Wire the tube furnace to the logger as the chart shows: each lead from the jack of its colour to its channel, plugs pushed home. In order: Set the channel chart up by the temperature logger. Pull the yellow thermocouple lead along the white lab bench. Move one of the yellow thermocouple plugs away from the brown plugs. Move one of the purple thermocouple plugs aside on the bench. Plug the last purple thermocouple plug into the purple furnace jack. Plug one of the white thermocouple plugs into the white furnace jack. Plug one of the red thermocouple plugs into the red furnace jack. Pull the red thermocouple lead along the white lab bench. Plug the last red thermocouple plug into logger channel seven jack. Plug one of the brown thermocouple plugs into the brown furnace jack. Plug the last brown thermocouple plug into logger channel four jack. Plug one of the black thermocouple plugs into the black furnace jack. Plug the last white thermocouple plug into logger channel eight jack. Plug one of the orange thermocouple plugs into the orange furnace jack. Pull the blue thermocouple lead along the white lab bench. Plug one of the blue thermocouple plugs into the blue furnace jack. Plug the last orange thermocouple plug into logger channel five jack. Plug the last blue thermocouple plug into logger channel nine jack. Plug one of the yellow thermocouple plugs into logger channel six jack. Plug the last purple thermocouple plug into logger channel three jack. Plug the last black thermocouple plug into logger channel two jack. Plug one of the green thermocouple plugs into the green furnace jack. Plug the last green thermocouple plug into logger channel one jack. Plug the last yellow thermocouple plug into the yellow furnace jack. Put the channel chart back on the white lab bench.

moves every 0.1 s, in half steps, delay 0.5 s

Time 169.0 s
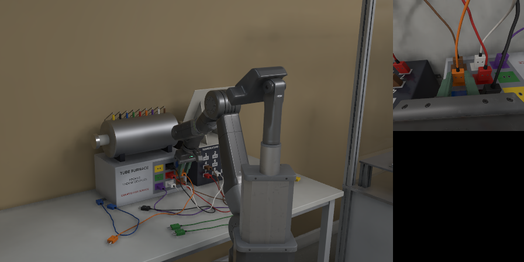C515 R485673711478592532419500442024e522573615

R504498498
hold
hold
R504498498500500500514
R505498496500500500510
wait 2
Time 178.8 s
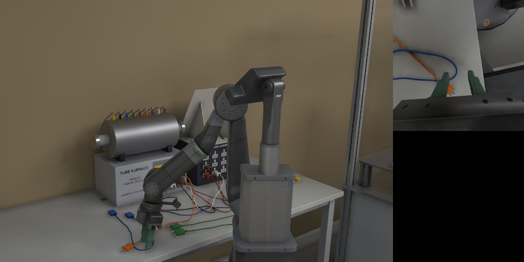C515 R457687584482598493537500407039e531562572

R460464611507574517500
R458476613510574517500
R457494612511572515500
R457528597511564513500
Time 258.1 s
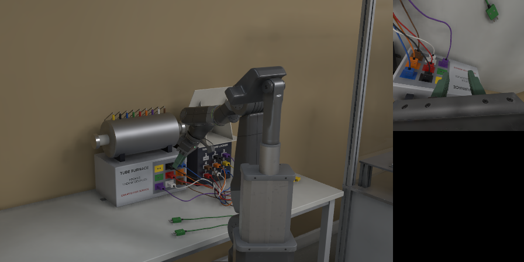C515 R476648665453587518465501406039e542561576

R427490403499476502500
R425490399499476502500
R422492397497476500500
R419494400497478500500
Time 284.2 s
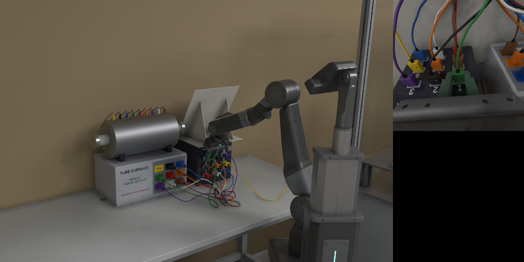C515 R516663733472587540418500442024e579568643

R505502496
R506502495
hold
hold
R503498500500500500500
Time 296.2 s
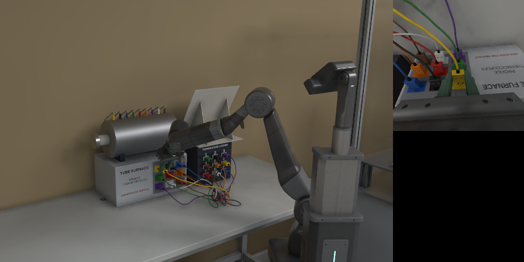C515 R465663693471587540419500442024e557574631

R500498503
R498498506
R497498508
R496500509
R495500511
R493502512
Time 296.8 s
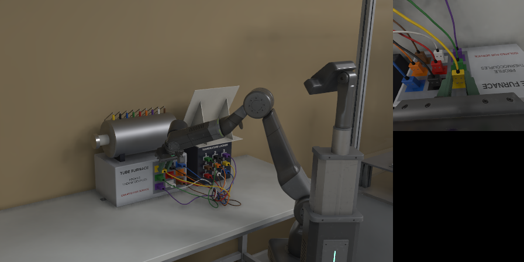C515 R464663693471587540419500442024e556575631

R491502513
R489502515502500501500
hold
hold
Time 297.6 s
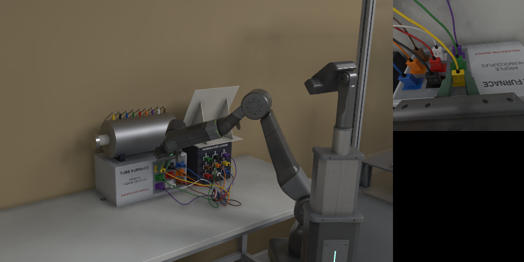C515 R463663695472587540419500442024e554576632

hold
hold
R504500498498500499514
R504500498498500499510
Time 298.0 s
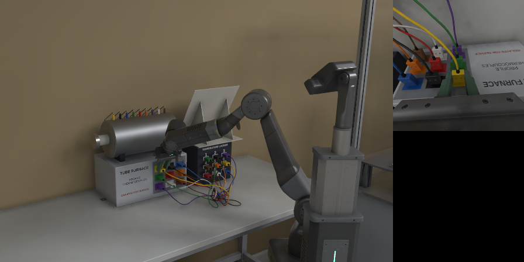C515 R463663695471586541419500442024e555576632

hold
R504500498500500500500
hold
R501498498
R502492497
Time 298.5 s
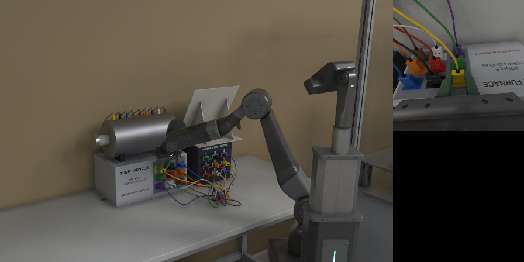C515 R463663695471587541419500442024e555576632

R506480492500498500500
R519460491500492497500
R537438497499484492500
R557422510499474487516
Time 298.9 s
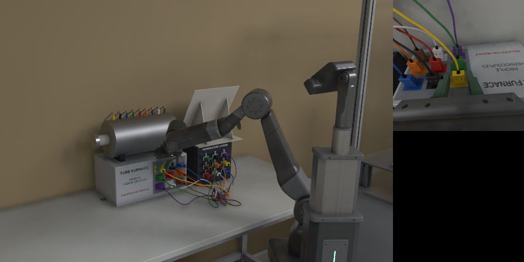C515 R463663695471587541419500442034e555575632

R577416524500464483500
R589416537501458478500
R593416545502454477500
R592418547504454478500
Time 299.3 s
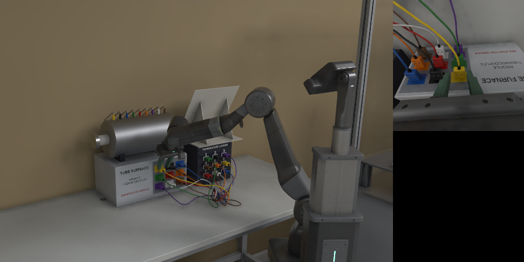C515 R467655694471587539422502437034e560572631

R589420545505456479500
R578430539507460480500
R563444536509466481500
R544460527508474486500
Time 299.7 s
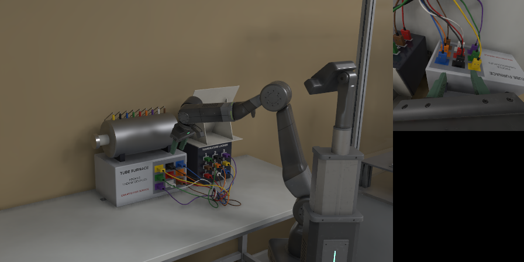C515 R484638701473591531445512417050e574567631

R529474518506482492500
R517484510504490495500
R508492503501496498500
hold
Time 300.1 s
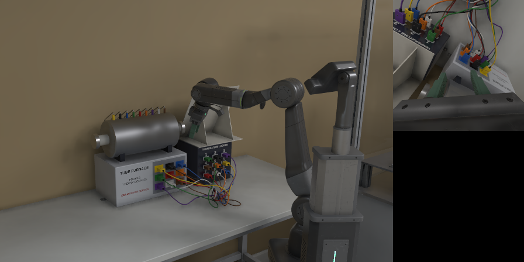C515 R500623709477593528475522406050e582565631

hold
hold
R503492500e499492502
R503478500e499478502
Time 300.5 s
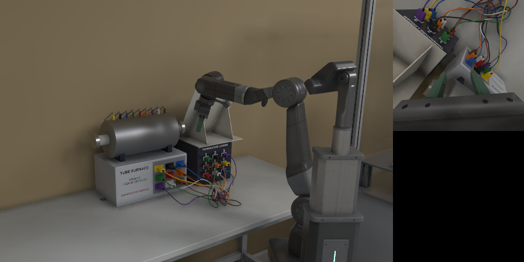C515 R504619712478593528484525405050e583565631

R503462500e499464502
R503450500e499458502
R503444500e499458502
R503450500e499458502
R501456498e500458500
R501458498e500458500
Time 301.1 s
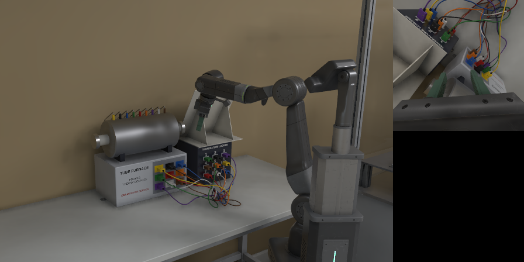C515 R504616712478593528484525405050e583560631

R503458500e500458500
R503458500e500458500
R503458500e500458500
R503458500e500458500
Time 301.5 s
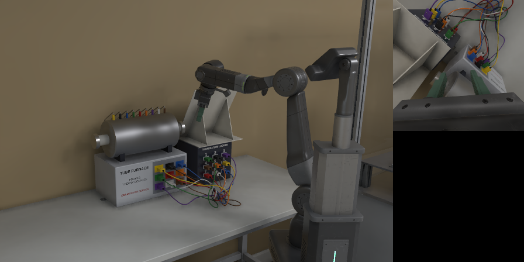C515 R504606712478593528484525405050e583551631

R503466500e500458500
R503480500e500470500
hold
hold
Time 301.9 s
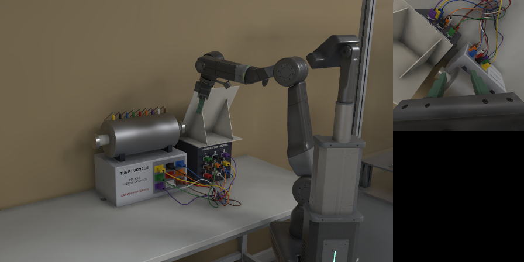C515 R504597712478593528484525405050e583542631

hold
hold
R503496500
R503484500
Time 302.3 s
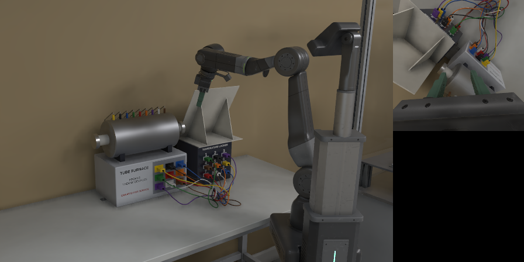C515 R504591712478593528484525405050e583536632

R504468501501498498500
R509442511502492497500
R517424527505484494500
R535428560510472490500
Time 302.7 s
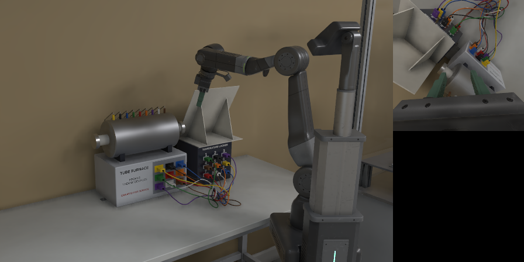C515 R504591712478593528484525405050e583536632

R553448590515460486500
R567472608518454486500
R570490608519454487500
R568500601521456488500
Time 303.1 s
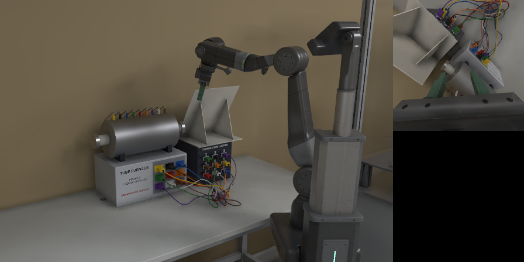C515 R505580715479593529491527404050e582537633

R559504595521458491500
R544510579519466494500
R531514560515474496500
R516514536511482498500
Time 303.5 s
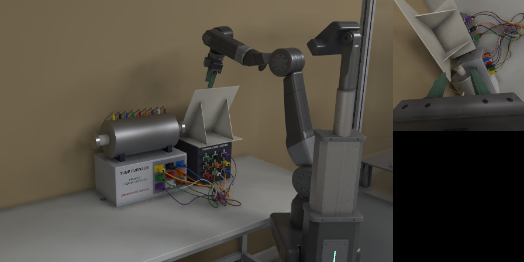C515 R517573736478592533523538410050e581539642

R508510520507490500500
R503506507
hold
hold
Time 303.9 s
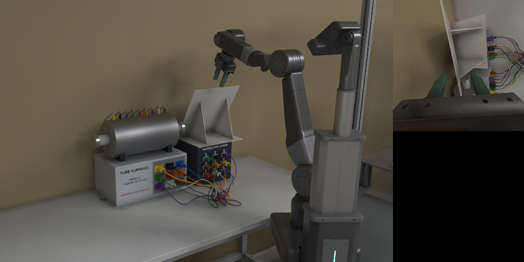C515 R527576753474589538547546425050e583541649

hold
hold
hold
hold
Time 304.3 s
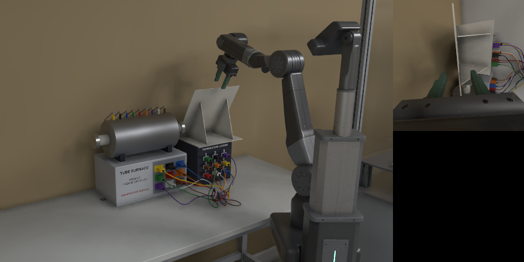C515 R528578756472587540550549429050e583541650

R502496497500498500500
hold
R502498497
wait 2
R501502498
R499508502
R495520506
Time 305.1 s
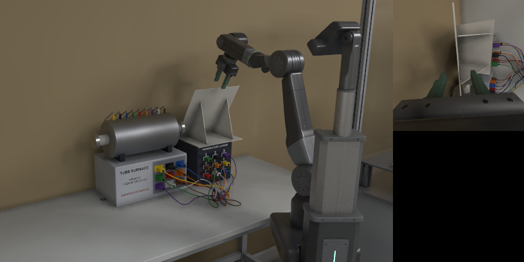C515 R528577756472587539551549429050e583541650

R492530511
R491536513
R489536515
R489532515
R491526513
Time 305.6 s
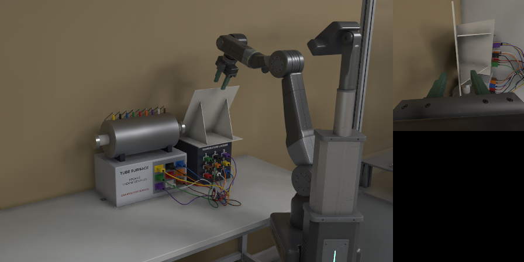C515 R527580757472587539551549429050e582541651

R494516508
R499508504
hold
hold
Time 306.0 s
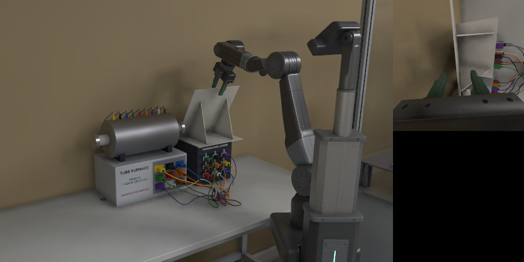C515 R524587760472587539551549429050e580543654

R502498497500500500460
R502498497500500500460
R502498497500500500460
hold
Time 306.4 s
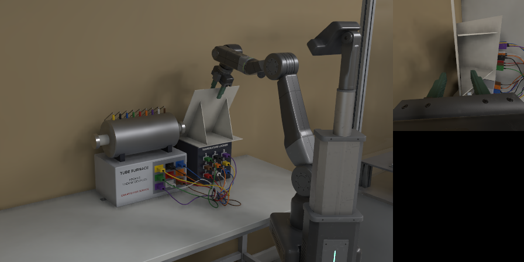C515 R523590762472587539551549429050e579544655

R502498497500500500460
R502498497502500501477
hold
hold
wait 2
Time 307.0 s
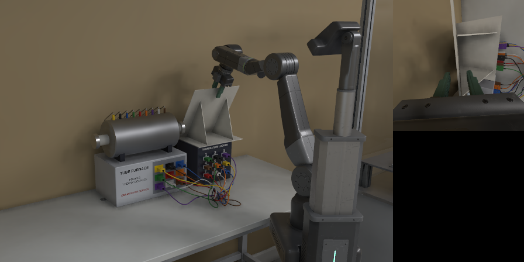C515 R523590762472588539551548429013e579544655

R502492497
R502484497
R507472490500502500500
R514466481500504500500
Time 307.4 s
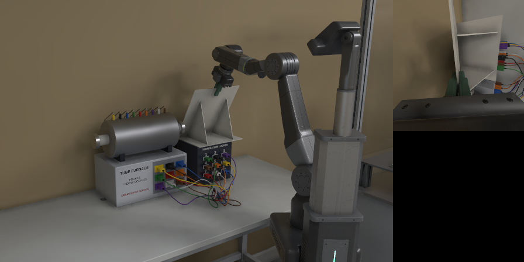C515 R523590762471587540550549429003e580544655

R528466461502506501500
R537474445502510501500
R548482434502514501500
R553488430500516500500
R556494430500522500500
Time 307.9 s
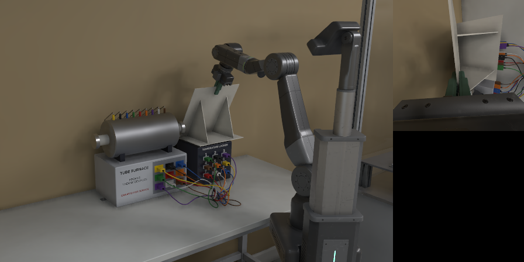C515 R524587761472588539550548428003e580543653

R557500428500530500500
R557504428500542500500
R558506431500550500500
R553506437500554500500
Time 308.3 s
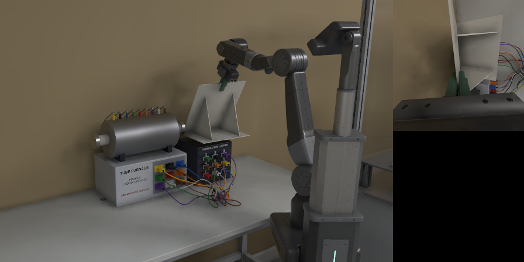C515 R532583749475587542544549425003e589537640

R549506446499554502500
R544508453499554502500
R540512455500554500500
R539512457500554500500
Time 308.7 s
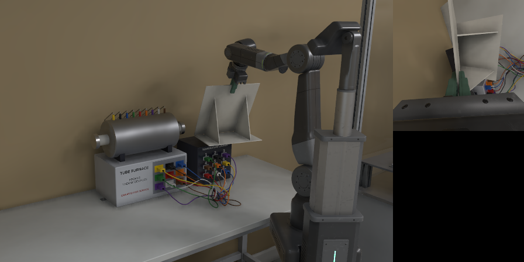C515 R544583735487587548523549416003e598534626

R537508460500554500500
R535506466500554500500
R534508467500556500500
R534510467502556501500
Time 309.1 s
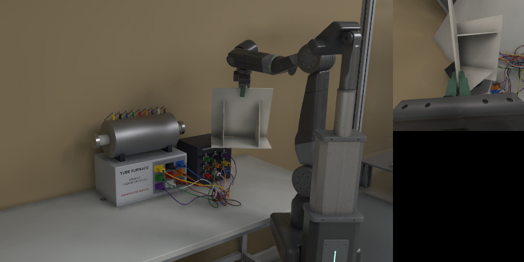C515 R554585724507587549488549414003e603533620

R533508465502554501500
R535506466500554500500
R535506466500554500500
R534506467500554500500
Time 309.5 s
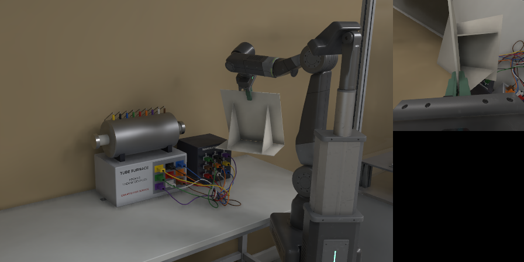C515 R561587715526587542455549425003e603533619

R534506467500554500500
R535506466500556500500
R534506463500554500500
R536506464500554500500
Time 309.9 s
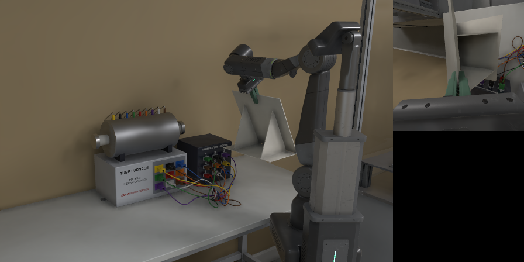C515 R568589708540587528429549450003e602533620

R537510465501554498500
R536514467501554498500
R534516467500554500500
R531520468500554500500
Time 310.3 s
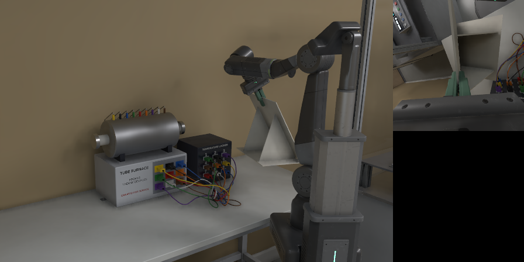C515 R575591701548587510415549482003e601533621

R527526470500554500500
R522536474500554500500
R515546479500554500500
R504564491500548497500
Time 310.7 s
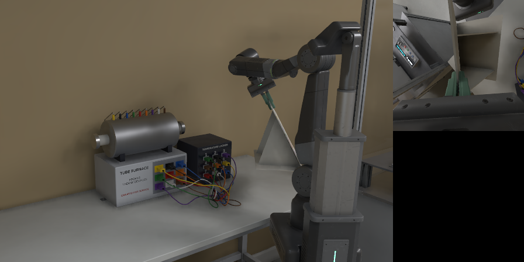C515 R583594694548587491414549517003e602533621

R492578501500540497500
R484584508498528499500
R482582511500520500500
R483574513500514500500
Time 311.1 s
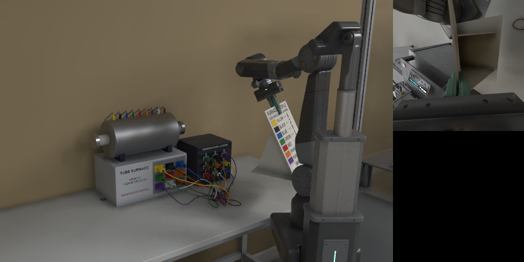C515 R588601688540588472428548550003e603533622

R486566509500510500500
R491556506500508500500
R496548502
R498538499500502500500
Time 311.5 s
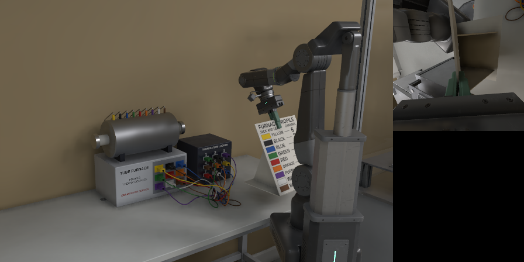C515 R586618689531587462444549567003e598534631

R500528497
R500518497
R500510500
R499502502
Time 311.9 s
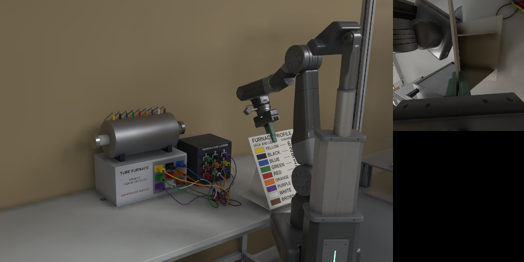C515 R583631691529587460450549571003e593536638

R496498505
R492498511
R487500518
R482500524
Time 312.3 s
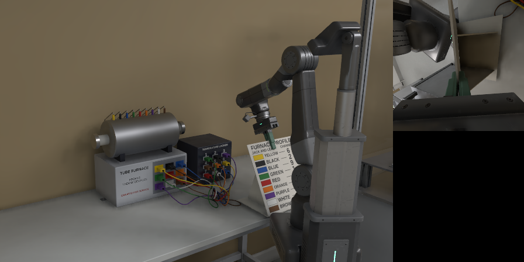C515 R583637691528587461450549572003e592537640

R480498528
R479498529
R481498526
R488500521
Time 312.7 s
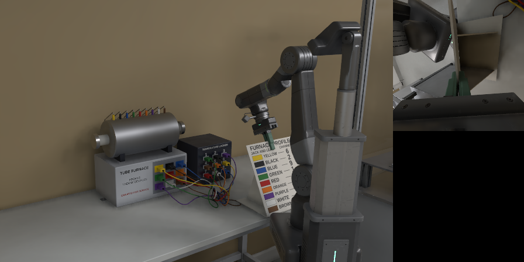C515 R582638693528587460450549572003e591537642

R491500516
R496500509
R498502503
R500502500
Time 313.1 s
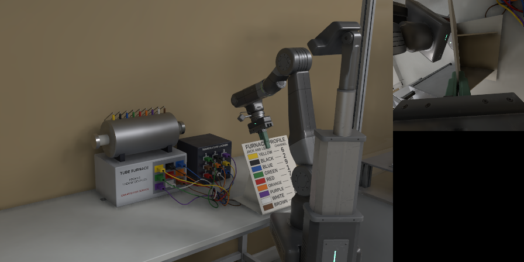C515 R577638699528587460450549571003e587539647

hold
R501498498
hold
R501500498500500500537
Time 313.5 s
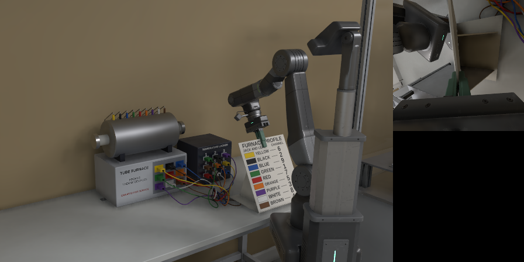C515 R575638702528587460450549571003e586540650

hold
hold
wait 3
R501498498
R499492502503500502500
